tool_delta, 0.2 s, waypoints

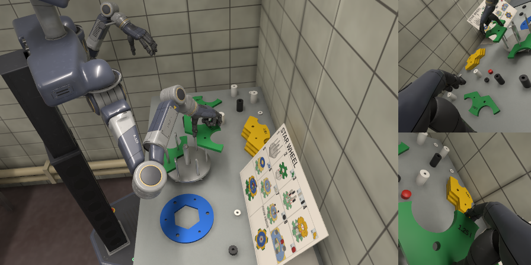R -31 785 840, 6 99 -9, 84 0 55, 92, tips 15 -6 124, 24 101 125, 6 101 126, -10 43 56, -19 37 58. L -317 660 1253, 18 98 -10, -85 21 49, 96, tips 15 12 123, 21 -106 124, 4 -106 125, -13 -107 122, -28 -104 102. Base. Camera 974, -5 69 72, 100 7 0

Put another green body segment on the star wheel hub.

R501499513500500500486t502546498i498476503m500479500r500500500l501500500 L500500500500500499500 B500500500
